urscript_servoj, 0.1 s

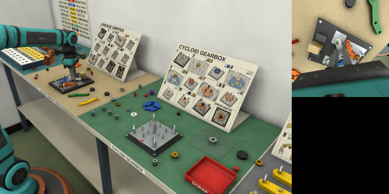R joints -1 -7 113 0 74 -110, 574 9 904, 0 0 -100, -94 -35 0, 15. Base. Camera -370 -927 1498, 77 39 -50, 45 -89 0
servoj([-0.0170, -0.1237, 1.9715, 0.0015, 1.2936, -1.9155])
rq_move(221)
set_base([0.000, 0.000, 0.0000])

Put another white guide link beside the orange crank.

servoj([-0.0180, -0.1224, 1.9815, 0.0014, 1.2823, -1.9144])
rq_move(255)
